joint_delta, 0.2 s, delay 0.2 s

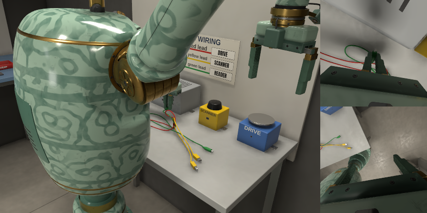R joints 16 137 0 123 164 -91 49, 307 -361 391, 0 0 -100, 0 -100 0, 110. L joints 101 41 -127 102 -110 66 -114, 449 232 59, 0 -1 -100, 41 -91 1, 12. Torso joints 385. Base. Camera -224 -687 584, 51 75 -42, 83 -56 1

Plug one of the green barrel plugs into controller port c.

R501500500501500499500500 L476512517432519507281488 B500500500
